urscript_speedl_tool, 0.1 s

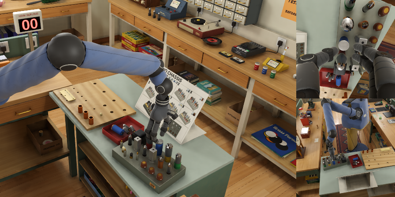R 110 966 1219, -1 100 -1, -64 -2 -77, 37, tips 0 -31 177, 15 29 178, -15 29 178. Base. Camera 1127, 3 53 85, 100 -6 0

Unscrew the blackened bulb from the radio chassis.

speedl(in_tool([-0.063, 0.092, -0.021, 0.27, -0.02, 0.66]), a=5)
rq_move(193)
set_thumb([0.000, 0.000, 0.000])
set_index([0.000, 0.000, 0.000])
set_middle([0.000, 0.000, 0.000])
set_base([0.000, 0.000, 0.00])
